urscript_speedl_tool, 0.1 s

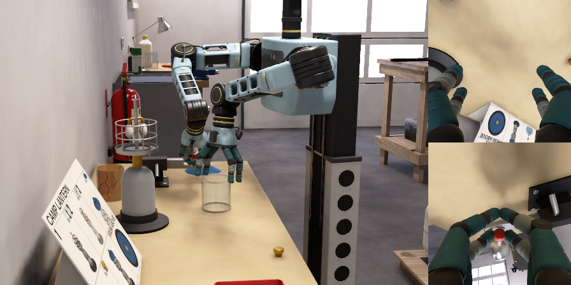R -71 493 1944, -6 85 52, -98 -15 14, 0, tips 18 -6 131, 19 7 130, -19 14 131, -19 -15 131. L 10 447 1583, -10 99 -13, 79 0 -61, 99, tips 19 58 131, 19 -57 131, -19 -57 132, -19 57 131. Base. Camera 614, 0 22 98, 100 0 0

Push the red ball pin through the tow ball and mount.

speedl(in_tool([0.021, -0.046, 0.068, 0.02, 0.06, -0.59]), a=5) # right
rq_move(255) # right
set_thumb([0.000, 0.000, 0.000]) # right
set_index([0.000, 0.000, 0.000]) # right
set_middle([0.000, 0.000, 0.000]) # right
set_ring([0.000, 0.000, 0.000]) # right
speedl(in_tool([0.000, 0.000, 0.000, 0.00, 0.00, 0.00]), a=5) # left
rq_move(30) # left
set_thumb([0.000, 0.000, 0.000]) # left
set_index([0.000, 0.000, 0.000]) # left
set_middle([0.000, 0.000, 0.000]) # left
set_ring([0.000, 0.000, 0.000]) # left
set_base([0.000, 0.000, 0.00])
